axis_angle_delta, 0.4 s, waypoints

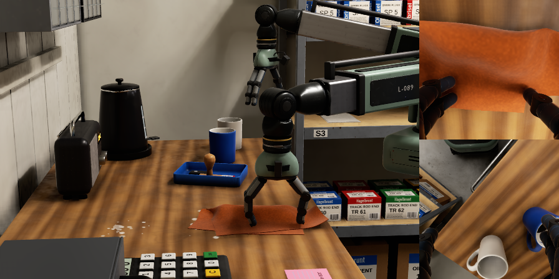R 618 126 1063, 0 0 -100, 0 100 0, 126, tips 0 -75 146, 12 74 147, -12 74 147. L 225 610 904, 1 0 -100, -75 -66 -1, 84, tips 0 52 145, 12 -50 147, -12 -49 147. Camera -524 1639 1365, 66 -72 -22, -74 -67 -1

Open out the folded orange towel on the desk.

right position: 0.0 0.0 0.0; rotation: 1.00 0.07 -0.05 0.1
left position: -0.1 0.0 0.6; rotation: -0.75 0.66 0.10 0.1; gripper: 8.4; thumb: 0.0 0.0 0.1; index: 0.0 0.0 0.0; middle: 0.0 -0.1 0.0
